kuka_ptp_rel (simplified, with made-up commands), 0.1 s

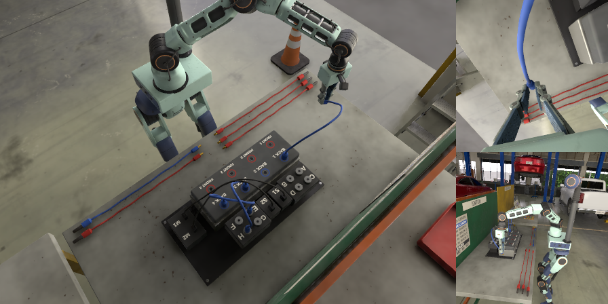R joints -62 54 -46 63 40 75 33, 508 420 214, -1 6 -100, -21 -97 -6, 16. Torso joints 381. Base. Camera 881 -370 1161, -39 31 -87, 63 78 -1

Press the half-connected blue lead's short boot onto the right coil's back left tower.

PTP_REL {A1 -1.26, A2 -0.64, A3 -1.66, A4 -0.12, A5 -1.79, A6 -0.62, A7 1.74}
GRIP(7.1)
